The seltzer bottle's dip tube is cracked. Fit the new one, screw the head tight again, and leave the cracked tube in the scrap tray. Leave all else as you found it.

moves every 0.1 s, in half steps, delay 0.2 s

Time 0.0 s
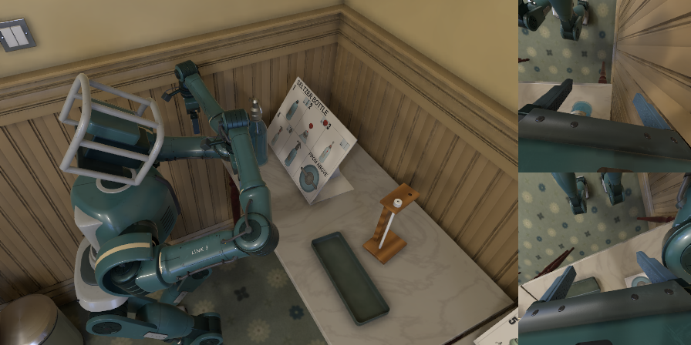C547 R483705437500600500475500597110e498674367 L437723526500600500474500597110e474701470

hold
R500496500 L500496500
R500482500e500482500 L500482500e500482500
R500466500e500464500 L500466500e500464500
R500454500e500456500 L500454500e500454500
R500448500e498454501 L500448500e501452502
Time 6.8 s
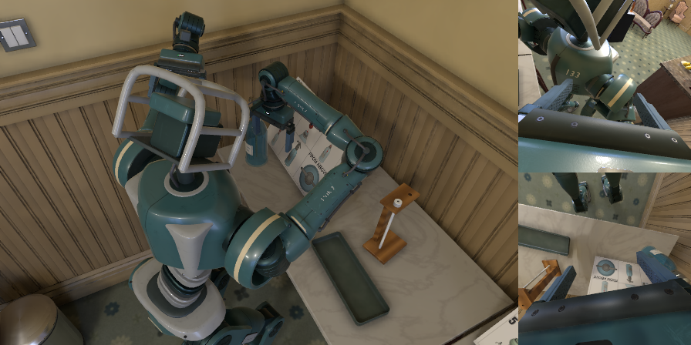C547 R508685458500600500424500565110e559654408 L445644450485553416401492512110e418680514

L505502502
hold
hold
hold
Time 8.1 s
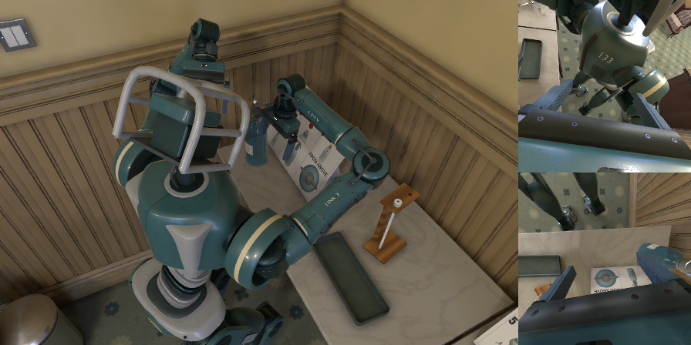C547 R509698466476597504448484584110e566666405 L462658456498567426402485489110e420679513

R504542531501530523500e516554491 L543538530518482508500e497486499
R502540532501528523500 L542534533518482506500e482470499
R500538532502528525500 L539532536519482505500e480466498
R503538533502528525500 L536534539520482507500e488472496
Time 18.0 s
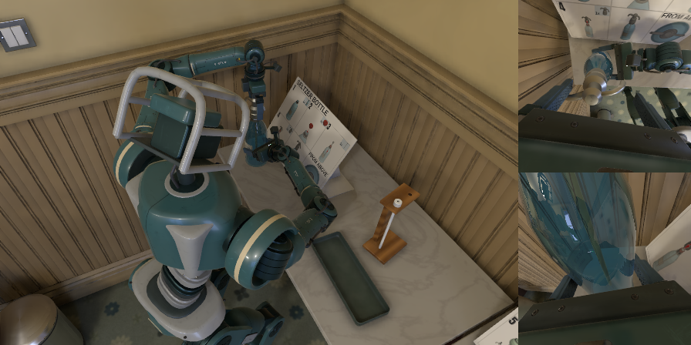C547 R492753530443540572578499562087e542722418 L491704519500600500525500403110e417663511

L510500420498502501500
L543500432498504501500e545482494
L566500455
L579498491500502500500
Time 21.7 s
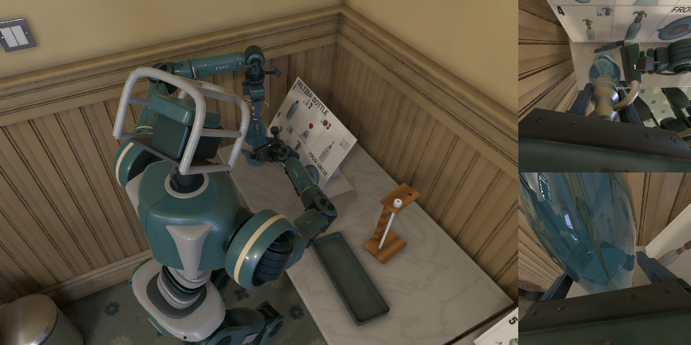C547 R492753530443539572578500562110e542722418 L495711527500600500519500402044e421666511

R500494500 L500460500
R499484498 L499448498
R501468497503500501500 L494448502
R502448499503500503500 L484464509
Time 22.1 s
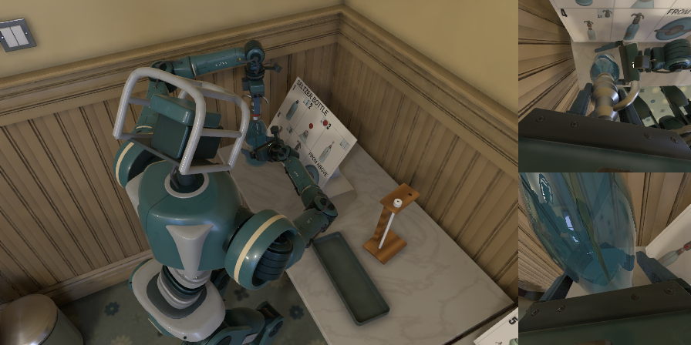C547 R492751530443539572578500562110e543721418 L495704527500600500519500402044e422663510

R502430499504500505500 L465480519
R501416497506500504500 L443492534500504500500
R500408496506500504500 L429498542498508501500
R500408496506500504500 L420498546498510501500
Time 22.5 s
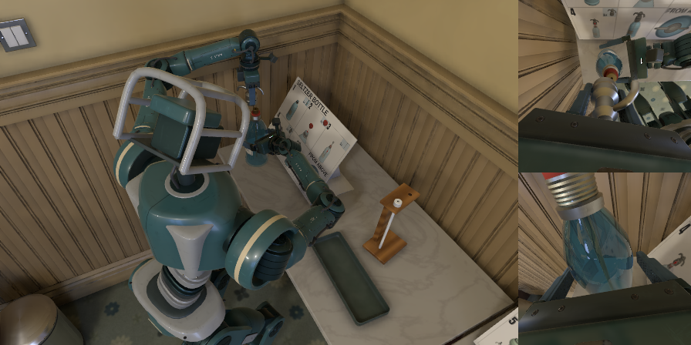C547 R492737529442535573578500562110e548715418 L487699531501600500517500402044e416662510

R501408497506500504500 L427498543500508500500e445504499
R503408497506500504500 L444498532503506501500
R503420497504500505500 L465498519501504502500
R503446497
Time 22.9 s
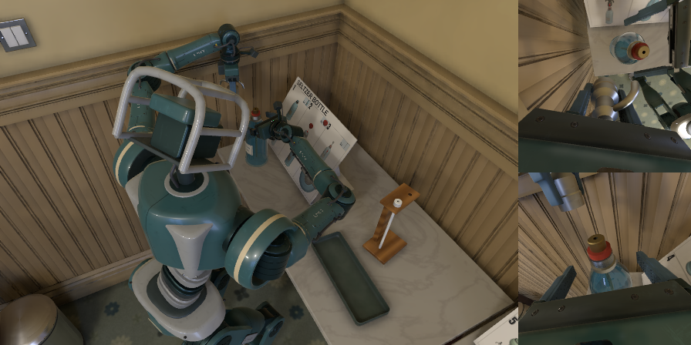C547 R493716528441530575579500562110e554704418 L471698540500600500511500401044e405663510

R502468499503500501500 L499498503500500500500
R500482500
R500490500
hold
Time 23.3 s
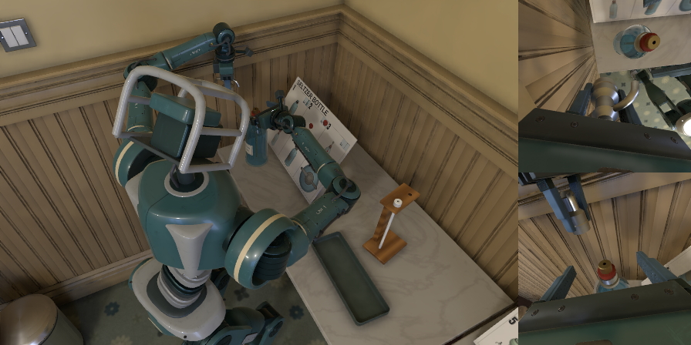C547 R493707528441528575579500562110e555700418 L469698541500600499511499401044e404664510

R500498500
hold
hold
hold
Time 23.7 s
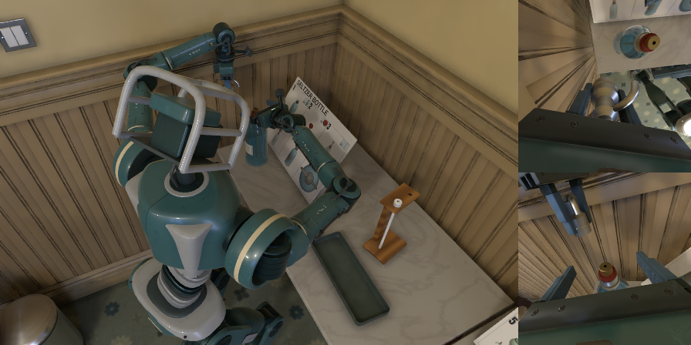C547 R493707528441528575579500562110e555699418 L469698541500600499511499401044e404664510

R498502501500500500460
R498502501500500500460
R500500500500500500460
R502500499500500500460
R502500499500500500460
R500500500500500500460
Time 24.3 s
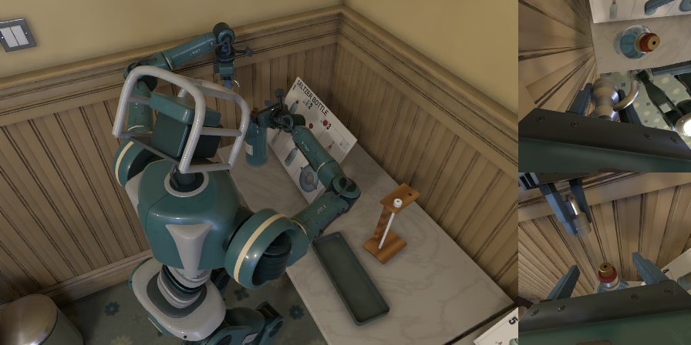C547 R493707528441528575579500562086e555700418 L469698541500600499511499401044e404664510

R500500500500500500460
R500500500500500500460
R499500498500500500466
hold
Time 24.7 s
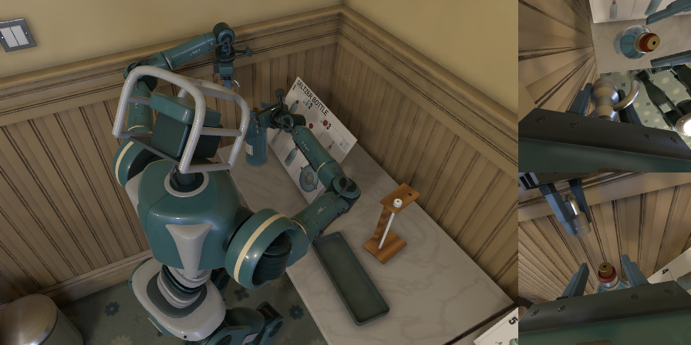C547 R493707528441528575579500562050e555700418 L469698541500600499511499401044e404664510

hold
hold
hold
hold
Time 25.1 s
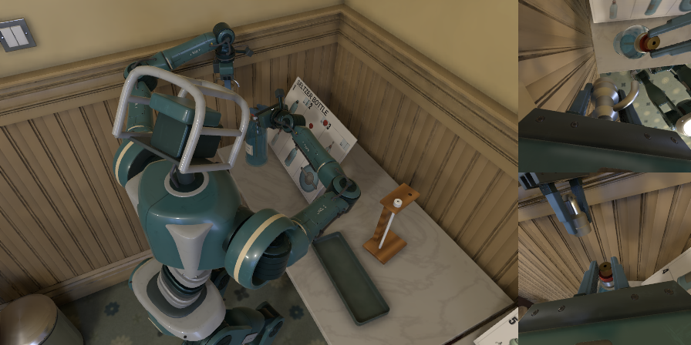C547 R493707528441528575579500562021e555700418 L469698541500600499511499401044e404664510

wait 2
R500482500
R500460500
R500434500
R500414500
R499402498
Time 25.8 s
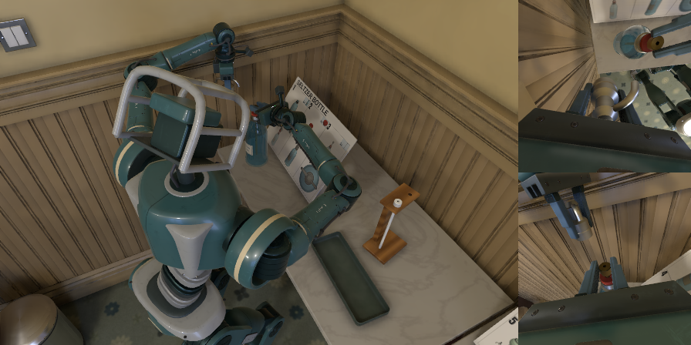C547 R493701528441528575579500562021e556694418 L469698541500600499511499401044e404664510

R501398497
R502398499
R500398500
R498398501
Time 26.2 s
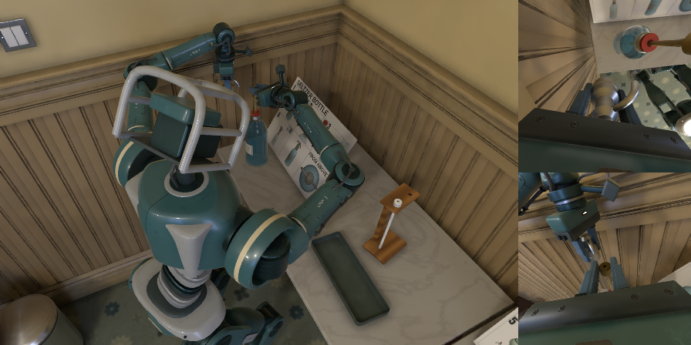C547 R493679528441528575579500562021e555682420 L469698541500600499511499401044e404664510

R498402501
R500416500
R499432498
R499446498
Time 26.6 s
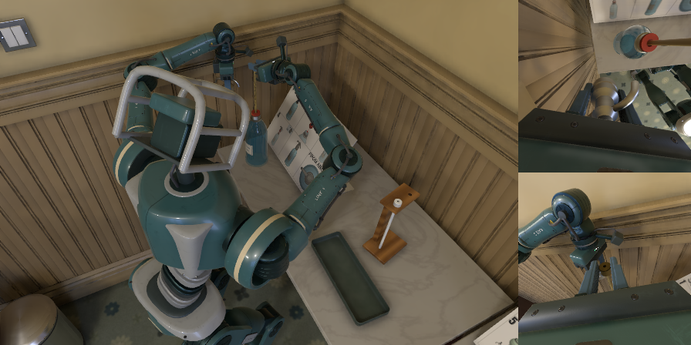C547 R493657528441528575578500562021e550670422 L469698541500600499511499401044e404664510

R500456500
R500476500
R500492500
hold
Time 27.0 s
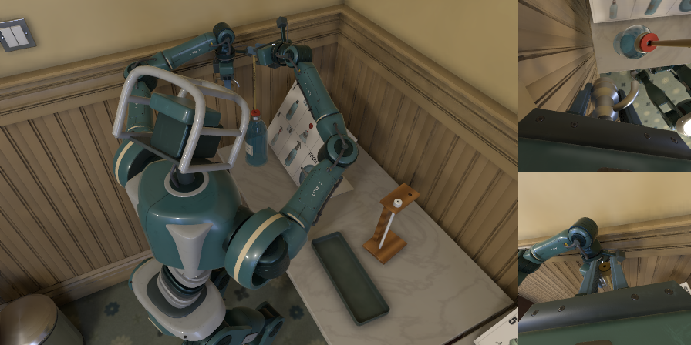C547 R493646528441528575579500562021e548664423 L469698541500600499511499401044e404664510

hold
R509518485495502498490
R521540467489504494490
R535560449481504491490
R542574433476504488500
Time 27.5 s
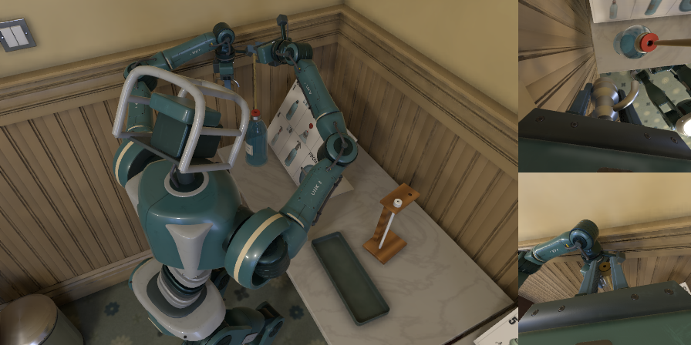C547 R494649526442531575579501561021e551665420 L469698541500600499511499401044e404664510

R544580428472504485500
R544582430472504485500e542496446
R544584430470504486500
R544584428470504486500
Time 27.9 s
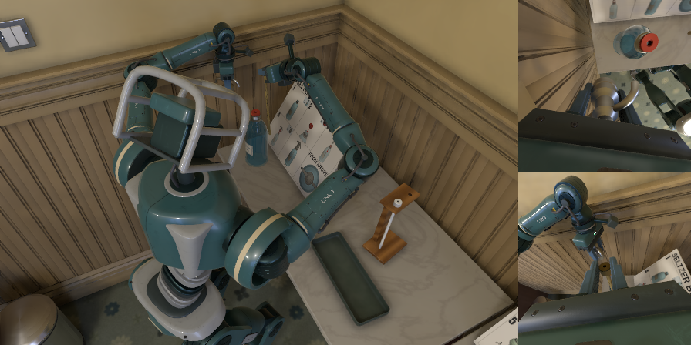C547 R504665512449550570582503558020e563665408 L469698541500600499511499401044e404664510

R544580428472504485500
R544582428472506485500
R544580428470506486500
R544578428470504486500
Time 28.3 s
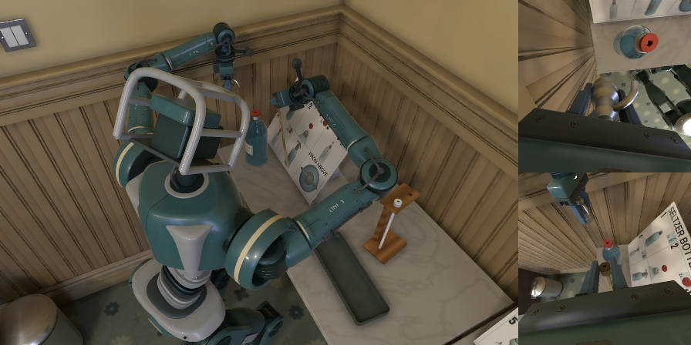C547 R514684496458568559584506553020e571667397 L469698541500600499511499401044e404664510

R544580428472504485500
R545580425472506484500
R545578425472506484500
R545576425470504486500
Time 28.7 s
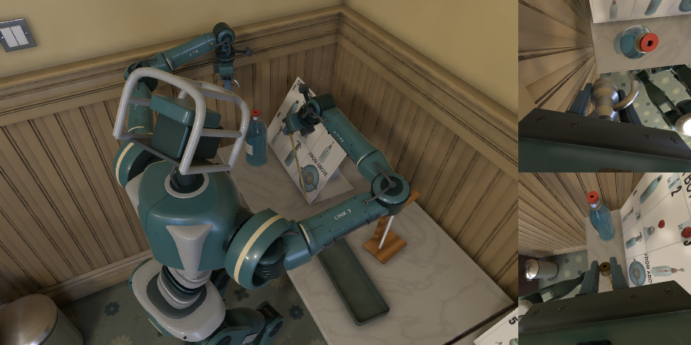C547 R524702480468584545587507548020e575669388 L469698541500600499511499401044e404664510

R544576423470504486500e511504465
R544576423472506485500
R543574426472506485500
R542576424470506486500
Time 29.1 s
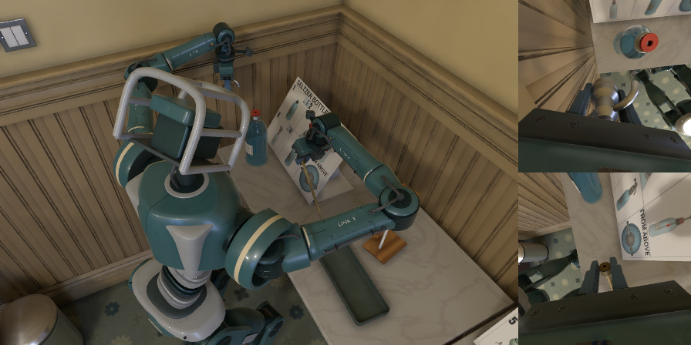C547 R534719463480594527590507543020e578670380 L470698541500600499511499401044e404664510

R542576424470506486500
R544574423470506486500
R541574422470504484500
R541574422472504484500e503512486
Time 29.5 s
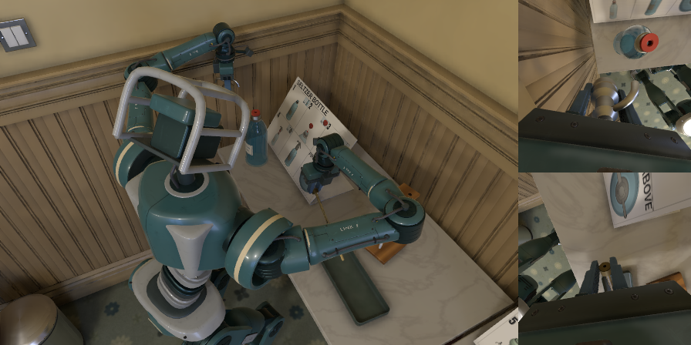C547 R544736447492599506592505538020e580675374 L469698541500600499511499401044e404664510

R541574422472506485500
R539568427473506487500
R529550445480504489500
R519530466488502492500
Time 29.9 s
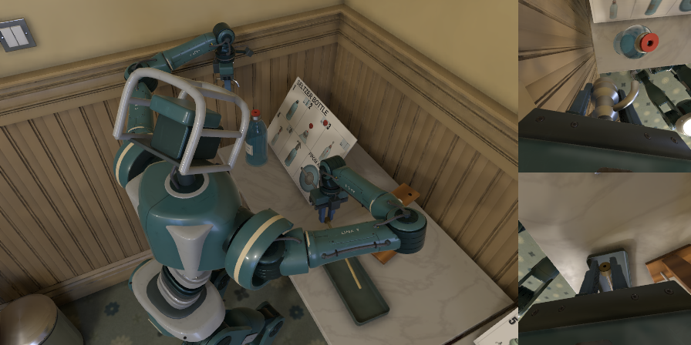C547 R554753430503599485594502533020e581679371 L469698541500600499511499401044e404664510

R510516483492502497500
R505506491
R501500497499500498500
hold
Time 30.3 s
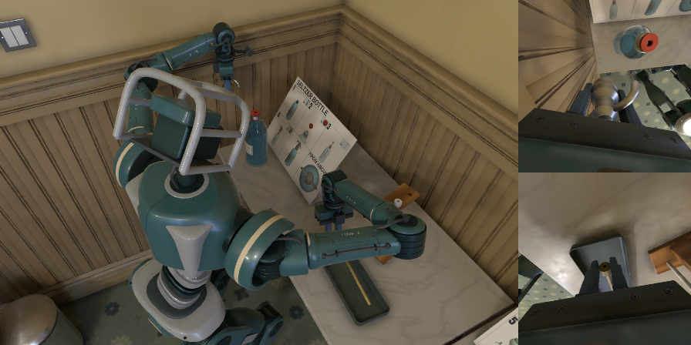C547 R558759423507597476595501531020e581680370 L469698541500600499511499401044e404664510

hold
hold
R497514499
R497530497
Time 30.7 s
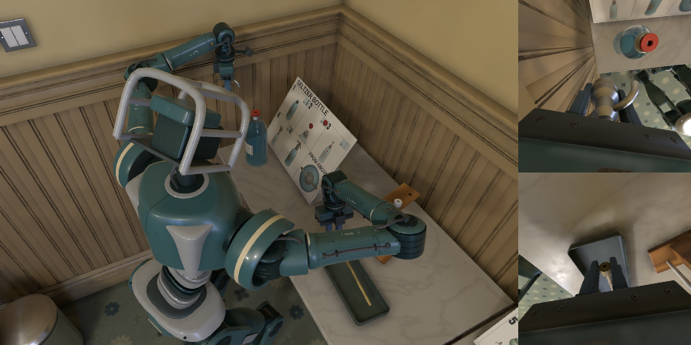C547 R558759423508597476595500531020e581680371 L469698541500600499511499401044e404664510

R498538496
R498536496
R499528498500498500500
R497518499
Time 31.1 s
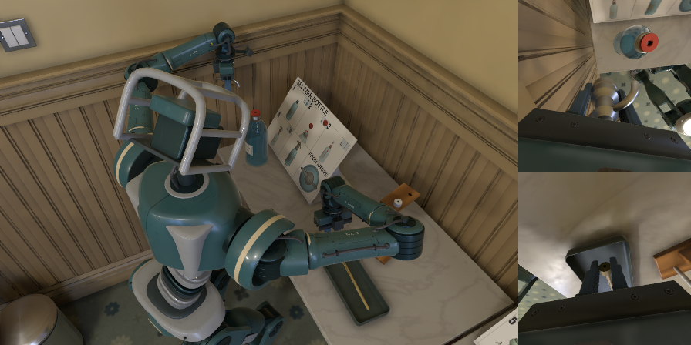C547 R558766422508597476595500531020e581684372 L469698541500600499511499401044e404664510

R497508499
R500504500
hold
R500500500
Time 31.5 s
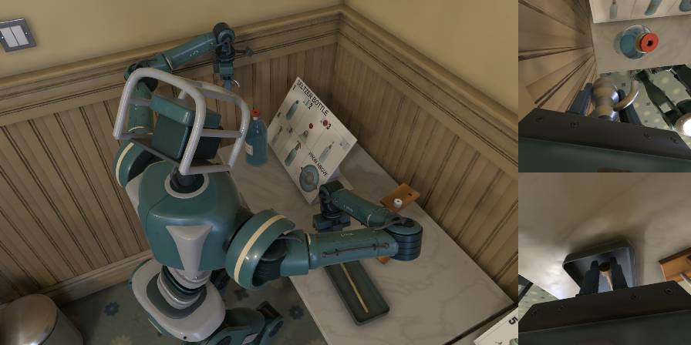C547 R557769422508597476595500532020e581685372 L469698541500600499511499401044e404664510

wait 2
R500498500500500500525
hold
R500498500
R500494500
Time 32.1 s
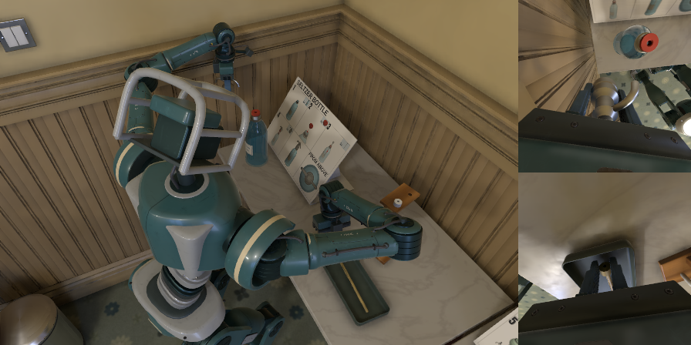C547 R557769422508597475595500532025e581685372 L469698541500600499511499401044e404664510

R502476499
R505458496503500501500
R515444479512502504500e504468436
R528438463525502507500
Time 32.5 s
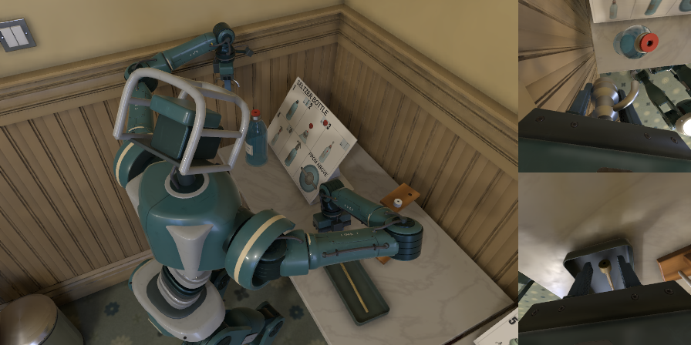C547 R558765422508597476595500532045e581683370 L469698541500600499511499401044e404664510

R535444455532502509500
R538456450532502509500
R540458455534502510500 L500498500
R540458460534502510500
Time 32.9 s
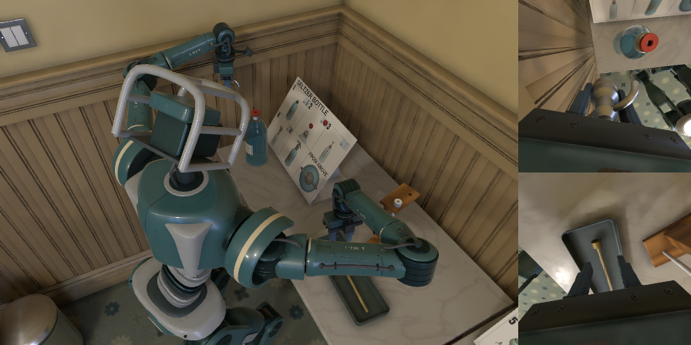C547 R564753414503600495595499531045e579679341 L469699541500600499511499401044e404663510

R542454465534502508500
R542454470532502510500
R542452476532502510500e447526429
R540450481534502510500
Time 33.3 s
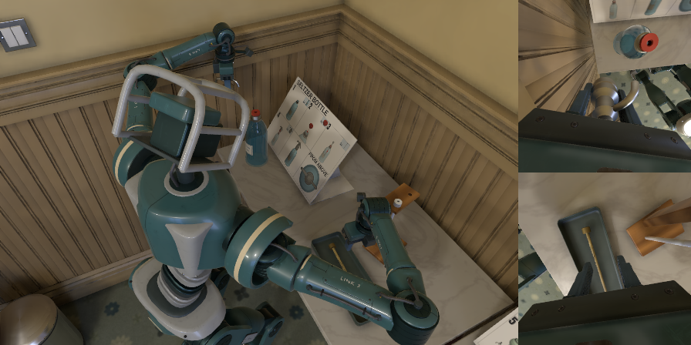C547 R573743405495598521596498529045e568683317 L469698541500600499511499401044e404663510

R540446486534502510500
R542444491534502508500
R540444498534502508500
R540442503534502510500
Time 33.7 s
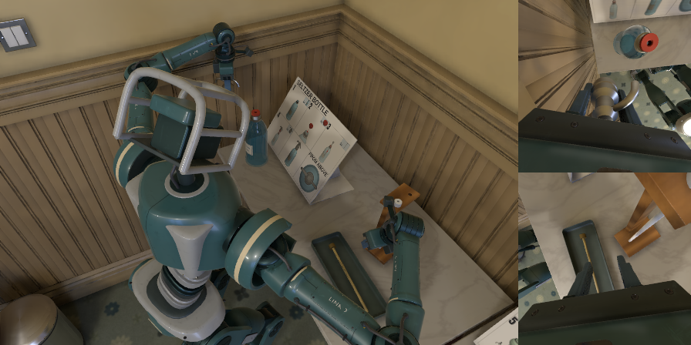C547 R583731402488588546596499527045e559687306 L469698541500600500511500401044e404664510

R540440507534504510500
R540438512534504510500
R539436516534502510500
R536440520532502509500
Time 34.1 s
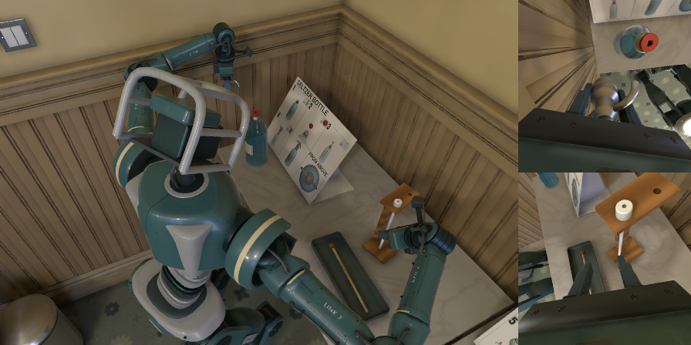C547 R592718403483572567597499525045e557688305 L469698541500600499511499401044e404664510

R528454515524502505500
R517470510514500503500
R509484505507500501500
R503494503504500500500
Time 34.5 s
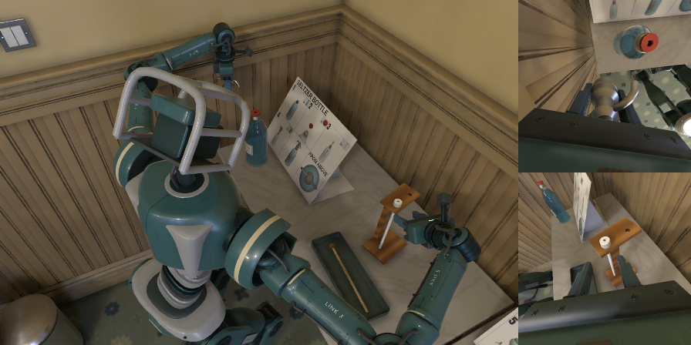C547 R599706406480556581597500524045e559687307 L469698541500600499511499401044e404664510

R500498500
hold
hold
R500500500
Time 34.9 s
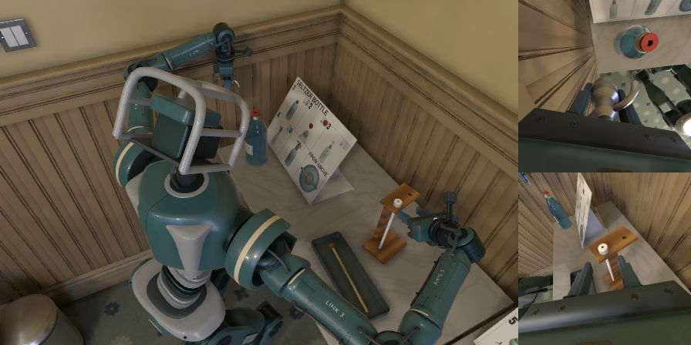C547 R599704407480553582597500524045e560687307 L469698541500600499511499401044e404664510

R499500503
R495504515
R493508531
R491512545
R488514550
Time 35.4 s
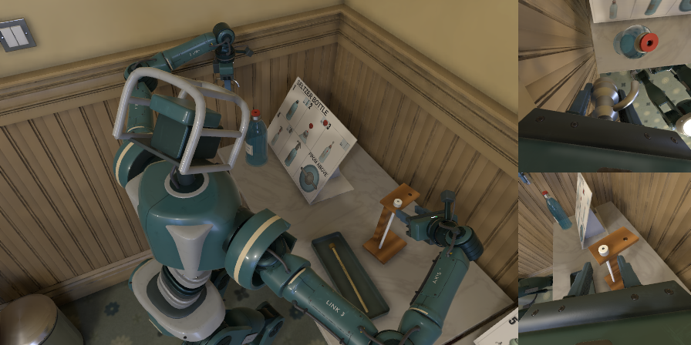C547 R598705410480553582597500524045e561686308 L469698541500600499511499401044e404664510

R488512540
R491508525
R496504512
R500502504
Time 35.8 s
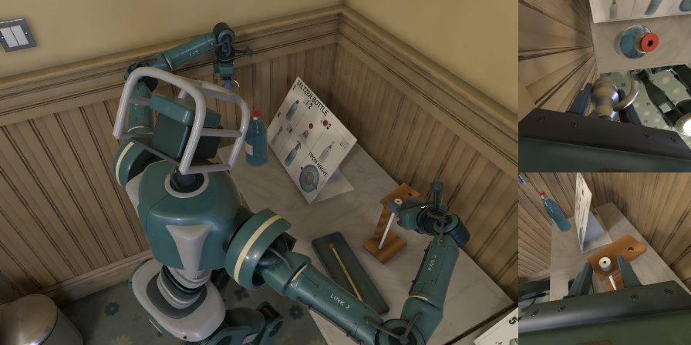C547 R596708419480553582597500524045e564685312 L469698541500600499511499401044e404664510

R501500502
hold
hold
R501500502500500500460
R501500502500500500460
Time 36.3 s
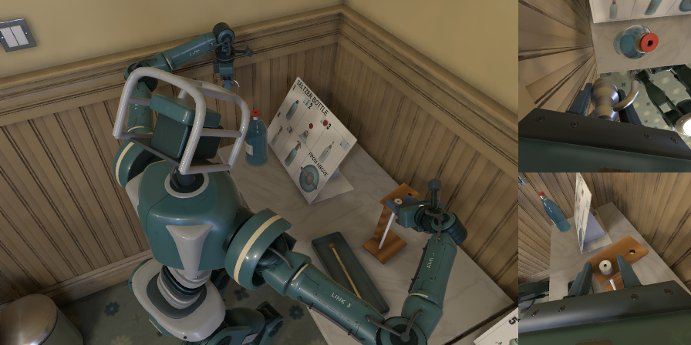C547 R596708420480553582597500524045e564685312 L469698541500600499511499401044e404664510

R501500502500500500460
R500500500500500500465
hold
R500500500
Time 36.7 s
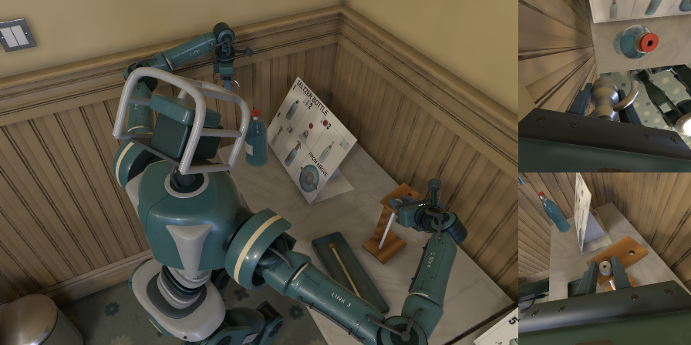C547 R596708420480553582597500524021e565685313 L469698541500600499511499401044e404664510

hold
hold
R500480500
R500458500
R500430500
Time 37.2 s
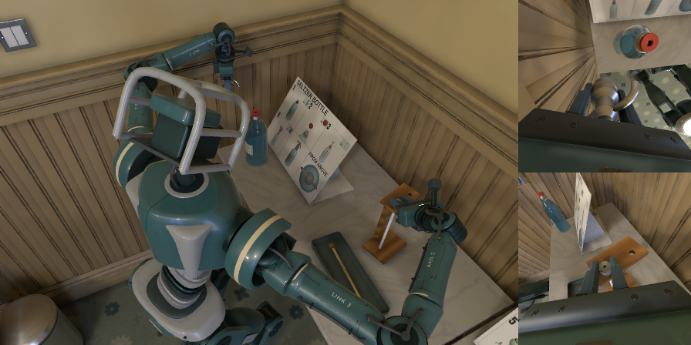C547 R596706420480553582597500524020e565684313 L469698541500600499511499401044e404664510

R498404501
R498394501
R497392499
R497392499
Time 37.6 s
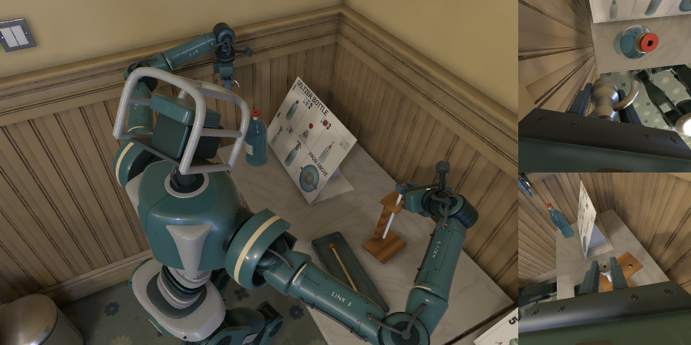C547 R596687420480553582597500524020e567682316 L469698541500600499511499401044e404664510

R498394501
R498394501
R501394502e515456537
R501406502
